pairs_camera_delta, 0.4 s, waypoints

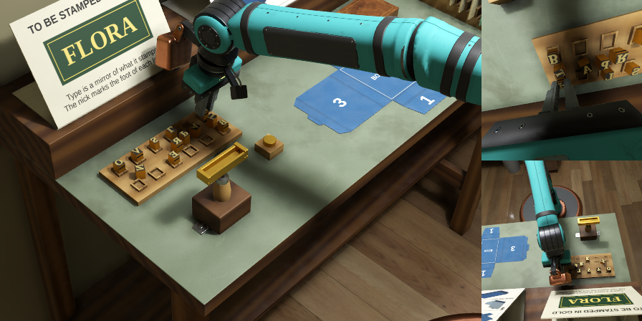R -71 -105 1569, -19 59 79, -69 49 -53, 12. Base. Camera 1059, 3 -72 -69

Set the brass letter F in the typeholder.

position x=+3 y=-33 z=-40 grip=-12 | base forward=+0 left=+0 turn_left=+0.0
